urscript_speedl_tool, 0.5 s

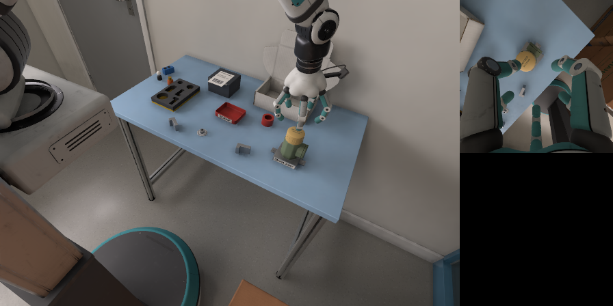R 226 432 559, 13 99 4, -72 12 -68, 91, tips 0 -53 147, 50 -16 147, 31 43 147, -31 43 147, -50 -17 147. Base. Camera 667, 4 74 67, 100 -5 0

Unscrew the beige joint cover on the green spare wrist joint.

speedl(in_tool([-0.012, -0.110, 0.080, -0.24, -0.09, 0.29]), a=5)
rq_move(109)
set_thumb([0.000, 0.000, 0.000])
set_index([0.000, 0.000, 0.000])
set_middle([0.000, 0.000, 0.000])
set_ring([0.000, 0.000, 0.000])
set_little([0.000, 0.000, 0.000])
set_base([0.000, 0.000, 0.000])
